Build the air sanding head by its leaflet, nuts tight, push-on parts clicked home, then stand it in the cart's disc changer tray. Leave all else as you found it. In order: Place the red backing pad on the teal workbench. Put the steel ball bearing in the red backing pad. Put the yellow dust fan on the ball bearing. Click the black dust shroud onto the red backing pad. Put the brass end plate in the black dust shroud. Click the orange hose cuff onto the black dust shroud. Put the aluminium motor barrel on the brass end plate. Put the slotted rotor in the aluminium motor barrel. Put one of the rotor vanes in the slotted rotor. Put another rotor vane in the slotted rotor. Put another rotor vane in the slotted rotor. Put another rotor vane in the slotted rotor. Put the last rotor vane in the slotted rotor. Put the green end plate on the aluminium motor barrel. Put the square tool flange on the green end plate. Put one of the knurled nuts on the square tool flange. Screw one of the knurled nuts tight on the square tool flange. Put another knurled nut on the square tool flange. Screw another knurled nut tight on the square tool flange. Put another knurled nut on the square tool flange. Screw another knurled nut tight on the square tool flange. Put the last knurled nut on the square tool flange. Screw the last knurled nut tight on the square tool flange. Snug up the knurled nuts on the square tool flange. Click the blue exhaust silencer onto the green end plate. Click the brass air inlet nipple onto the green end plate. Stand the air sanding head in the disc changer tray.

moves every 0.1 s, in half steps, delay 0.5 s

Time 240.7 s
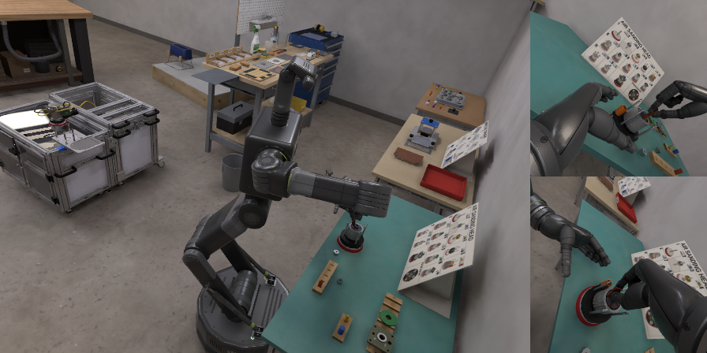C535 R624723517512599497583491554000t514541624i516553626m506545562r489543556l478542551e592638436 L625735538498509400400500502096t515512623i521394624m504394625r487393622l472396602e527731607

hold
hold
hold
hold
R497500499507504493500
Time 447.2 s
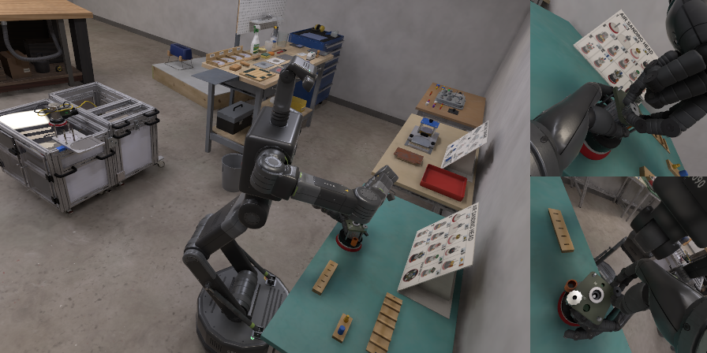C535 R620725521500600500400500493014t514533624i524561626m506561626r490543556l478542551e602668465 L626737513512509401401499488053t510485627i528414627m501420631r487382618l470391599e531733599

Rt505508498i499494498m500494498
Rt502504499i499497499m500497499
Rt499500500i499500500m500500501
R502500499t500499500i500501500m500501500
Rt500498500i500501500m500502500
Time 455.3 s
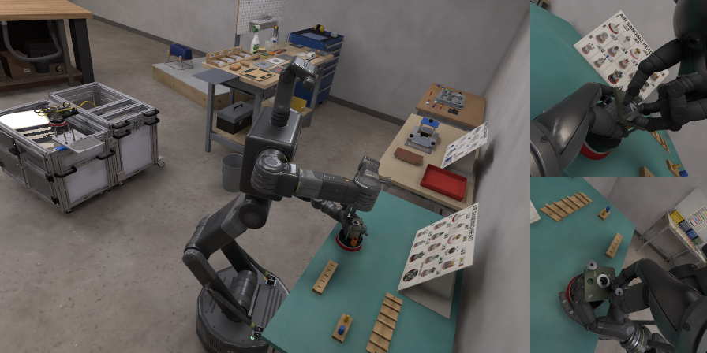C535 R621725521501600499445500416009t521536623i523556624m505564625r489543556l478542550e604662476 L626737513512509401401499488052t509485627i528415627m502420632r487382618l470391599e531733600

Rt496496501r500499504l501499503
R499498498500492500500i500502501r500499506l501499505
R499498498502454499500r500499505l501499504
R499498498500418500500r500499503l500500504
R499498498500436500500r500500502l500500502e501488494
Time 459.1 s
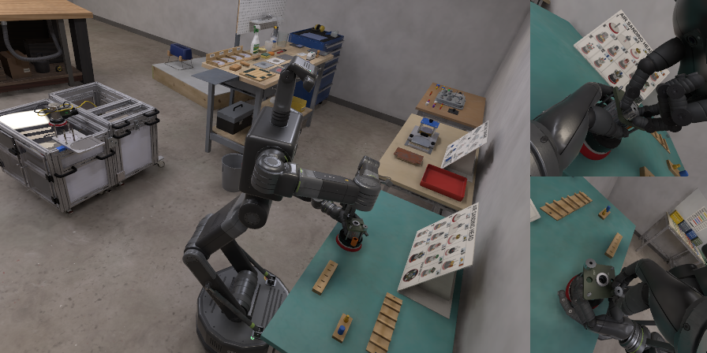C535 R620725522500600500446500416012t509535623i523560624m505563625r490543556l478542551e604663476 L626737513512509401401499488052t509485627i528415627m502420632r487382618l470391599e531733599

R497496499
hold
hold
R499496498500524500500t515532485m498484492
R499496498500544500500
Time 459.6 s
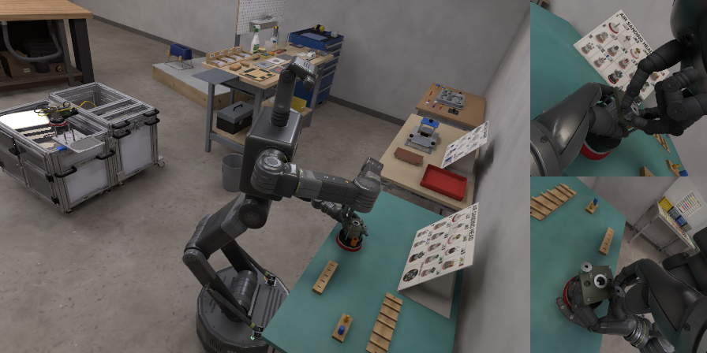C535 R620725521500600499431499428011t509535623i523560624m505562625r490543556l478542551e604664476 L626737513512509401401499488052t509485627i528415627m502420632r487382618l470391599e531733599

R502496496500534500500
Rt515532484i497483493m500488494
hold
Rt515530485i497482493m500490496
R501498494501506497500
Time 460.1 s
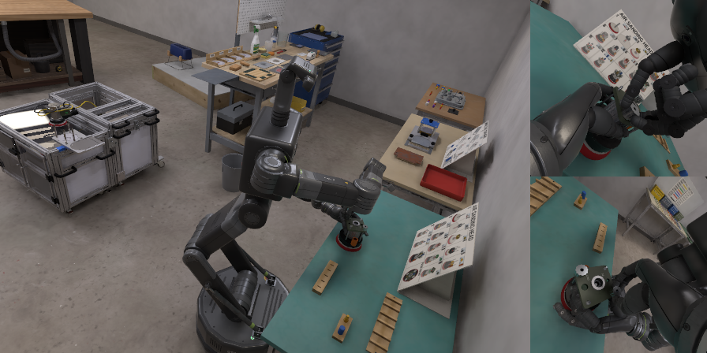C535 R620725522500600500422500437012t511535623i523561625m506560624r490543556l478542551e603665475 L626737513512509401401499488052t509485627i528415627m502420632r487382618l470391599e531733599

R501498494501526497500
R503498493500542500500
R503498493500534500500t516529486m501492496
hold
R501498494m501493496
Rt517528486
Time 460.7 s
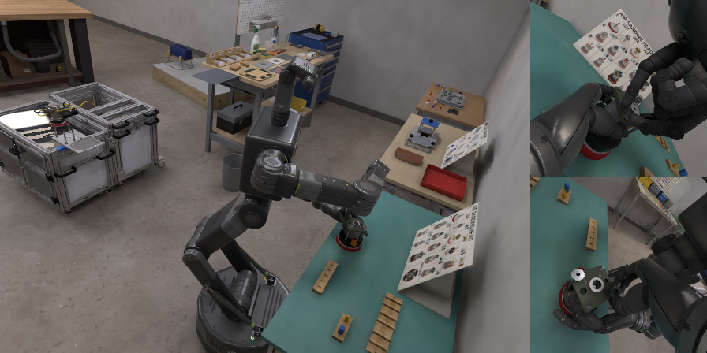C535 R620725522500600500416500446010t511535623i524562625m505558623r490543556l478542551e603666473 L626737513512509401401499488052t509485627i528414627m502420632r487382618l470391599e531733599

Rt513522491i498486495m500495497
Rt503507498i499494498m500500501
Rt498499500i500499500m500504502
Rt498498500i500500499m500504502
Rt500498500i500501500m500504501
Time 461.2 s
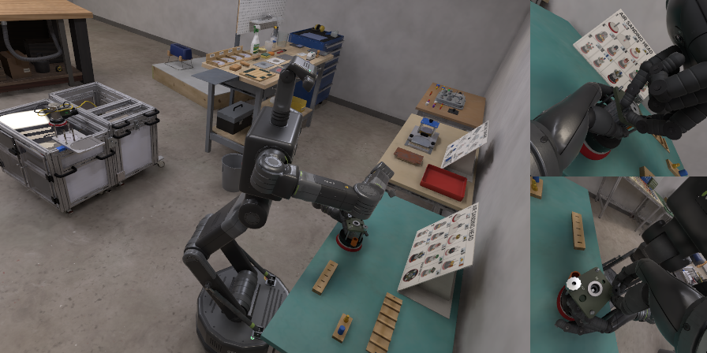C535 R620725522500600500407500464010t512535623i524563625m506557623r490543556l478542551e603667471 L626737513511509401401499488052t509485627i528414627m502420632r487382618l470391599e531733599

Rt501498500i500502500m500503500
Rt502494500i500505500m500506500r500499502l500499501
Rt503492501i500505500m500508501r500497503l500500503
Rt503494501i500502500m501508501r500498506l500499504
Rt502498501i500499500m501504501r500499504l501498506
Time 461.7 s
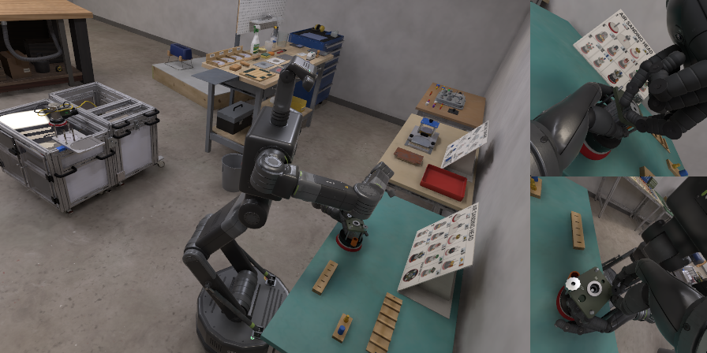C535 R620725522500600500407500464013t510533623i524565625m506558623r490543556l478542551e603667471 L626737513512509401401499488052t509485627i528414627m502420632r487382618l470391599e531733599

Rm500501500r500500503
Rm500499500r500500502l500500502
Rt501500500r500500502l500500502
Rr500500502
Rr500500502
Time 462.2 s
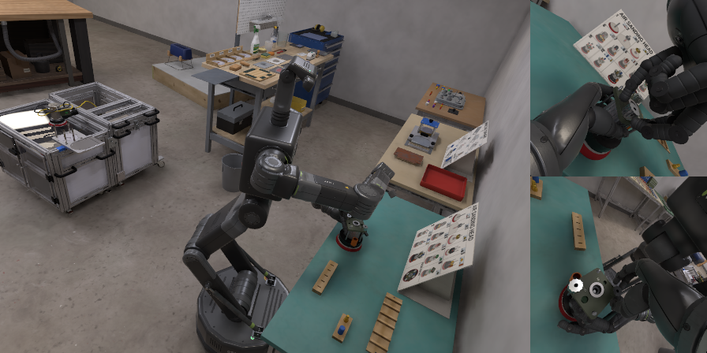C535 R620725521500600500406500465029t513525624i524570625m506568625r490540559l478541554e603667470 L626737513512509401401499488052t509485627i528414627m502420632r487382618l470391599e531733600

R499494498t500496500i500504500m500504500r500500502
R499478498
R498458494500498500500
R503444473500490500500e505454482
R510442447500482500500e502434464
R517470413500470500500e497424451
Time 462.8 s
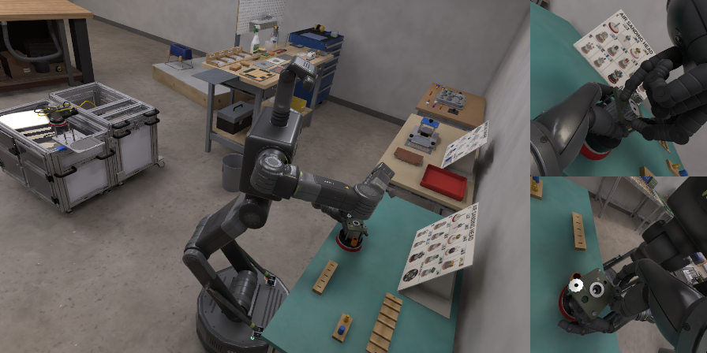C535 R620725521500600500406500465029t515525624i524568625m506569625r490540565l478540559e603667470 L626737513512509401401499488052t509485627i528414627m502420632r487382618l470391599e531733600

R522504388500460500500e491422445
R529520373500454500500e485442440
R530524372501454502500e482472435
R530524372500454500500
R529522370498454501500e474478435
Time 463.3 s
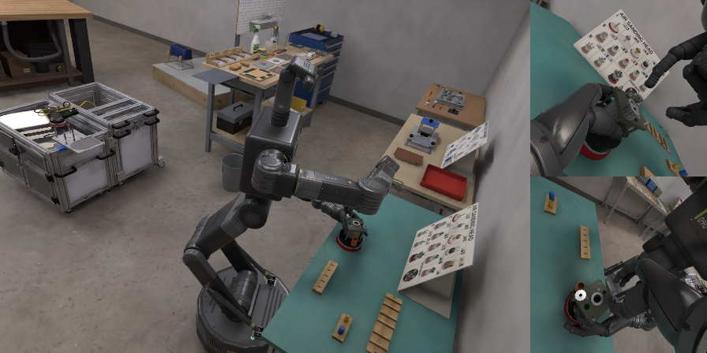C535 R622713514501600500410500456036t515521624i524572625m506572625r490540566l478540559e604658466 L626737513512509401401499488052t509485627i528414627m502420632r487382618l470391599e531733600

R531522369497454499500e472474439
R530522372499454498500e469480438
R528524376500454500500e465498432
R527524377500454500500e460510428
R528524376499454498500e458510432
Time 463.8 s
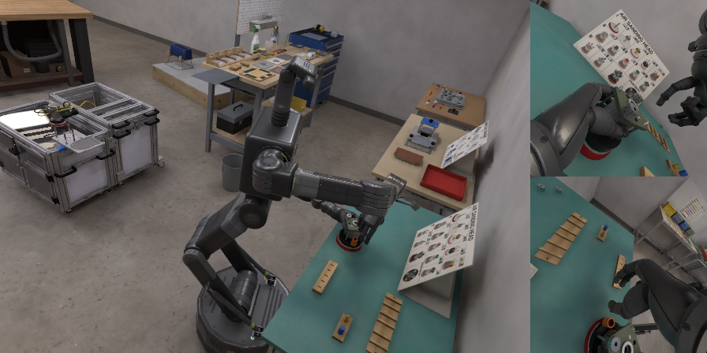C535 R630719481500600501436501423036t515521624i524572625m506572625r490540566l478540559e599645449 L626737513512509401401499488052t509485627i528414627m502420632r487382618l470391599e531733600

R529522373499452498500e453502435
R533522375499452498500e451516437
R533522375499454498500e447524437
R529522373501454497500e441536439
R526522372501454497500e439532443
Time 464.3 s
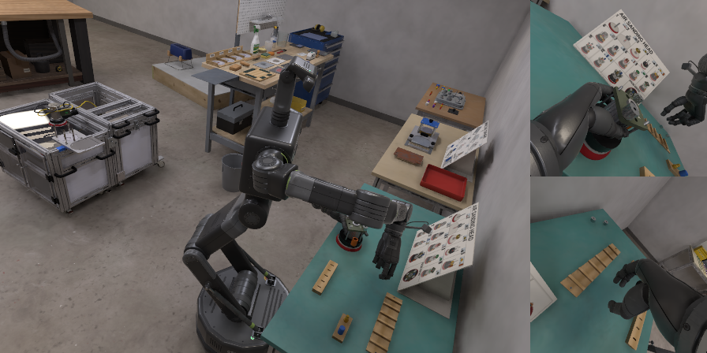C535 R637726447499600501473500404036t515521624i524572625m506572625r490540566l478540559e590642431 L626737513512509401401499488052t509485627i528414627m502420632r487382618l470391599e531733600

R525524371498454497500e446530454
R530526375498454497500e462528470
R530526375499454498500e475526481
R529524377501456497500
R528526383501458497500
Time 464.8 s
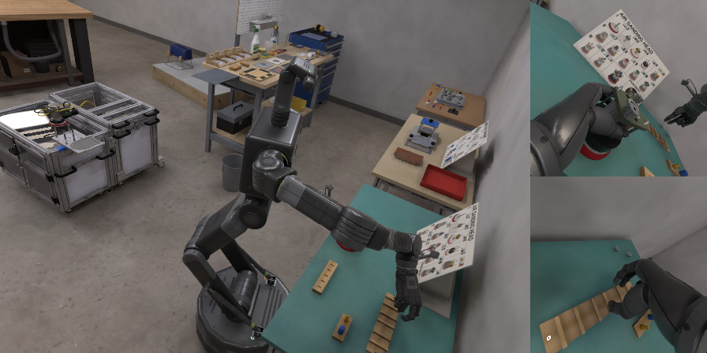C535 R645732414499600501516501401036t515521624i524572625m506572625r490540566l478540559e577647414 L626737513512509401401499488052t509485627i528414627m502420632r487382618l470391599e531733600

R526526394499462496500
R521522425498472497500
R513522452498482497500
R509514482
hold
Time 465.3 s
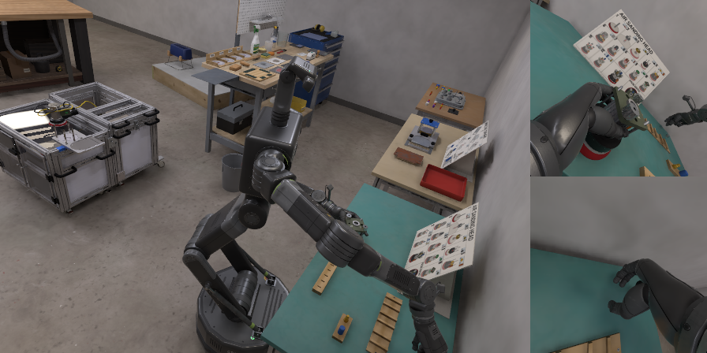C535 R652739380499600501554502416036t515521624i524572625m506572625r490540566l478540559e568655407 L626737513512509401401499488052t509485627i528414627m502420632r487382618l470391599e531733600

hold
hold
hold
hold
R501498504
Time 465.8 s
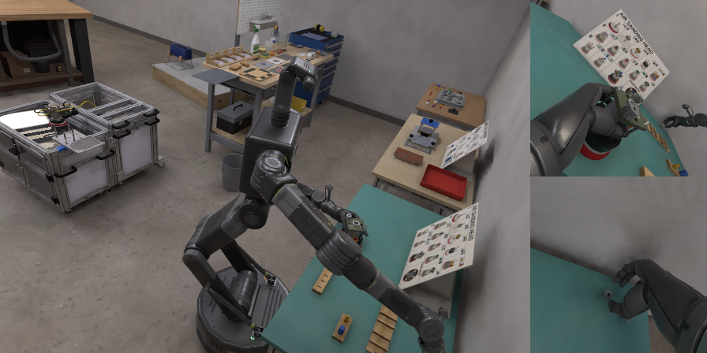C535 R656745365500600500569500428036t515521624i524572625m506572625r490540566l478540559e571666410 L626737513512509401401499488052t509485627i528414627m502420632r487382618l470391599e531733600

hold
hold
hold
hold
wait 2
R499510506
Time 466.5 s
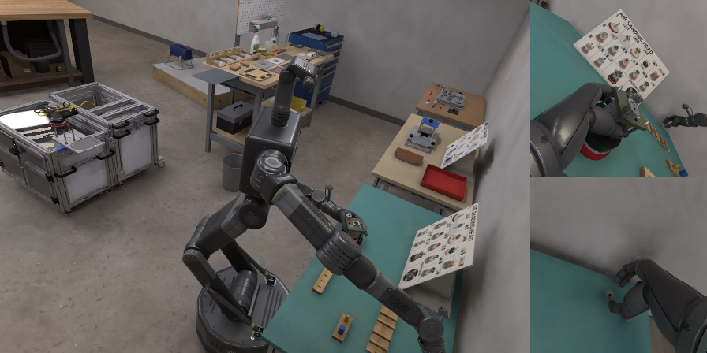C535 R656745366500600500569500428036t515521624i524572625m506572625r490540566l478540559e571666410 L626737513512509401401499488052t509485627i528414627m502420632r487382618l470391599e531733600

R498524508
R498528508
R498522504
R499512503
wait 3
Rt500506500i500495500m500495500
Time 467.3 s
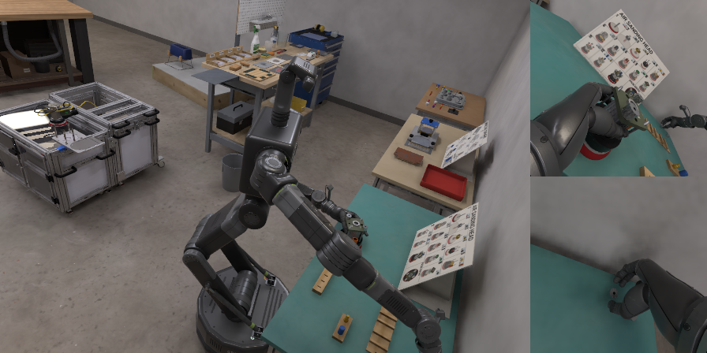C535 R656749367500600500569500427036t515521624i524572625m506572625r490540566l478540559e572668411 L626737513512509401401499488052t509485627i528414627m502420632r487382618l470391599e531733600

Rt500511500i500490500m500490500
Rt500511500i500489500m500489500
Rt501508498i499497499m500497499
Rt502521493i498491497m499492496r500500498l501500498
Rt504532485i497486494m499486493r500500497
Rt504532485i498482494m499483493l501500497
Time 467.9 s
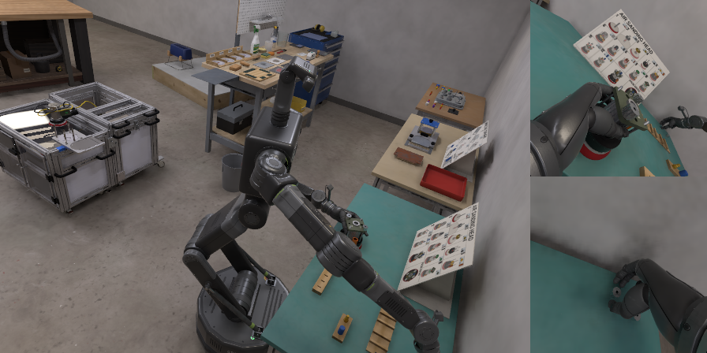C535 R656751367500600500569500427030t515524624i524569625m506570625r490540566l478540559e573670412 L626737513512509401401499488052t509485627i528414627m502420632r487382618l470391599e531733600

Ri498482493m500483492r500500497
Rr500500497l500500498
Rt503529486i496484494m500484493r500500497l500500498
Rt503527488i496486495m499486494r500500497l500500498
R498486501t502523490i497488496m499487495l500501498
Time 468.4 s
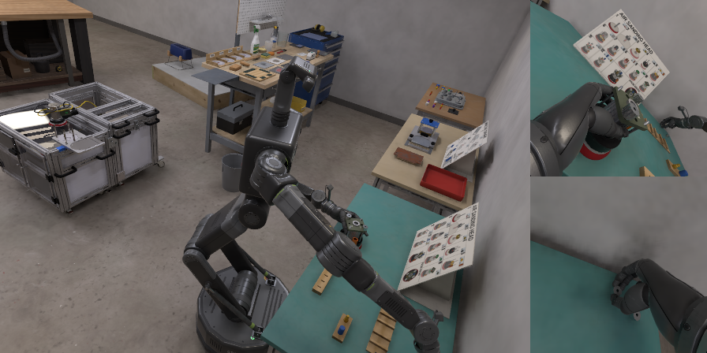C535 R656751367500600500569500427013t515535623i523563625m506563624r490540563l479540557e573670412 L626737513512509401401499488052t509485627i528414627m502420632r487382618l470391599e531733600

R498468501t502521492i498488496m499488495r500501498l500501498
R496452519500498500500t501520492m499489495l500501498
R486448554t501519493i498489496r499501498l500501498
R477452586t501517494i499490497m500490496
R470462611500498500500t501518493m500490496r499501499
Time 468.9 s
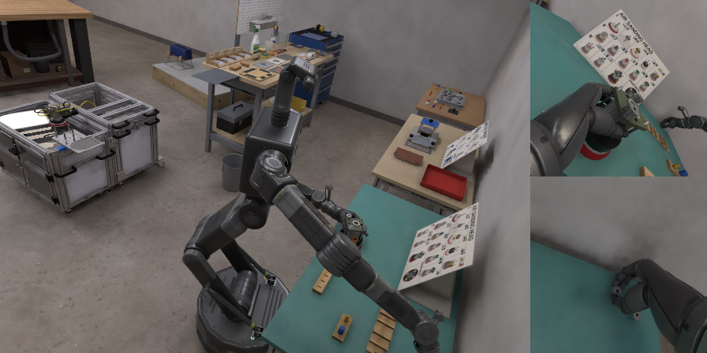C535 R656751367500600500569500427013t515535623i523562625m507563625r491540559l479540554e573670412 L626737513512509401401499488052t509485627i528414627m502420632r487382618l470391599e531733600

R468470622t502519493r500502499
R467474625501498502500
R466474626501498502500t502520492i498490496m499489495
R464476627e496478498
R464476627501498502500e509478506
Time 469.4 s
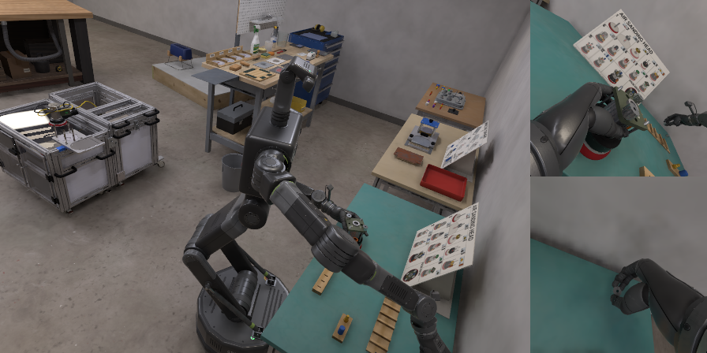C535 R653740380501600500570499428013t515534623i524562625m506563624r490541557l478541551e566658405 L626737513512509401401499488052t509485627i528414627m502420632r487382618l470391599e531733600

R467474632t502522491i498489496m500489495
R470472633499498503500m500488495
R471474634499498503500t502523491i497488496
R470474635501496502500
R466476630e556486542
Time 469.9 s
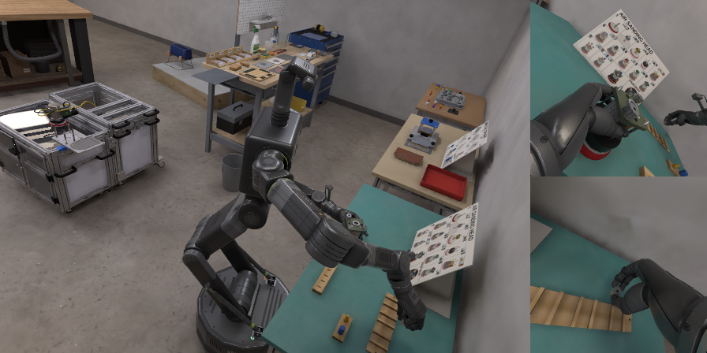C535 R643733412501600500571499429013t515534623i524562624m506563624r490543556l478542551e560650402 L626737513512509401401499488052t509485627i528414627m502420632r487382618l470391599e531733600

R467478628e563484552
R468478627501498502500t502522491m500489495 Le501502502
R467478625
R469478621499498503500
R468482622t502521492i499489496
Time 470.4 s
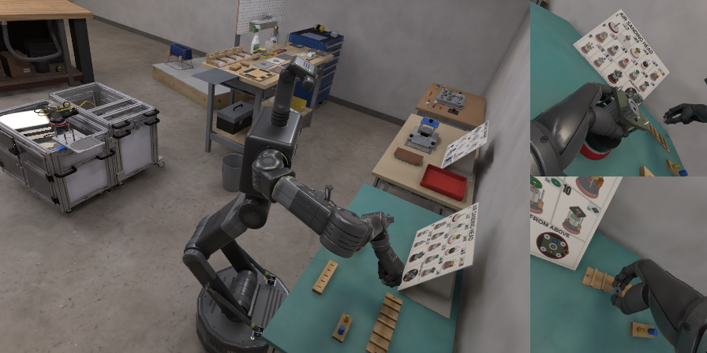C535 R635726447501600500572499431013t515534623i523562625m506563624r490543556l478542551e568647408 L626737513512509401401499488052t509485627i528414627m502420632r487382618l470391599e531733600

R468476622500498500500
R467476620
R470482611500498500500
R476496585501498502500
R486514546
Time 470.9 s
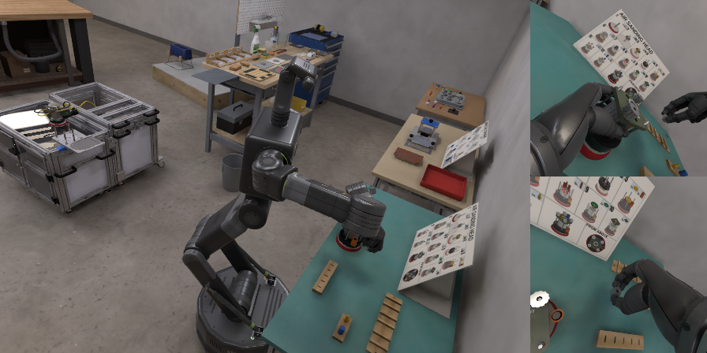C535 R626721479500600500573500432013t515534623i523562625m506563624r490543556l478542551e586643424 L626737513512509401401499488052t509485627i528414627m502420632r487382618l470391599e531733600

R493520515
R498512501
hold
hold
hold
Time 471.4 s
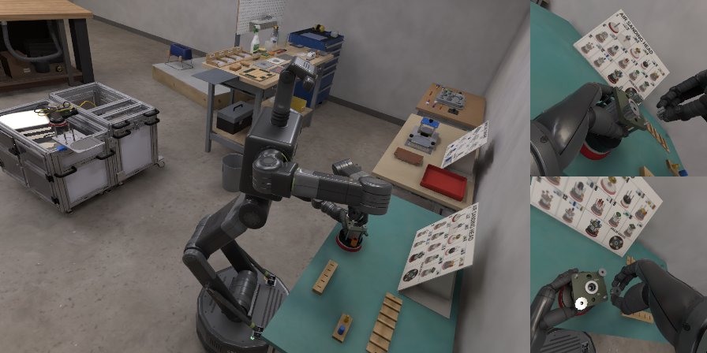C535 R619717507500600500574500433013t515534623i524562624m506563624r490543556l478542551e599644448 L626737513512509401401499488052t509485627i528414627m502420632r487382618l470391599e531734599

hold
hold
R501500497
hold
hold
R499498498
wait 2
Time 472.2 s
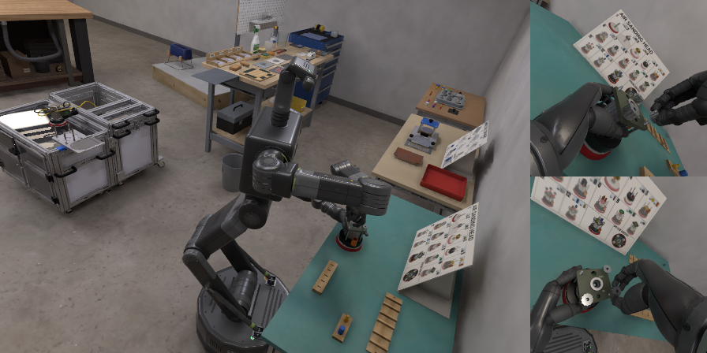C535 R619720507500600500574500433013t515534623i524562624m506563624r490543556l478542551e600646451 L626737513512509401401499488052t509485627i528414627m502420632r487382618l470391599e531734600

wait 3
R498502501
R498504501
R500506500
R500506500
R500506500
R499506498
R499504498
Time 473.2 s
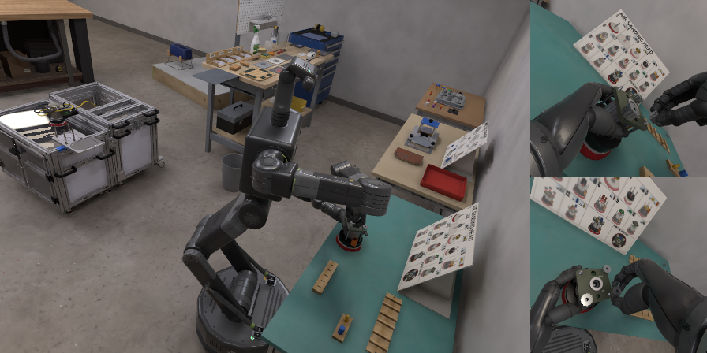C535 R619721507500600500574500433013t515534623i524562624m506563624r490543556l478542551e600646450 L626737513512509401401499488052t509485627i528414627m502420632r487382618l470391599e531734600

hold
hold
hold
Rt502520492
hold
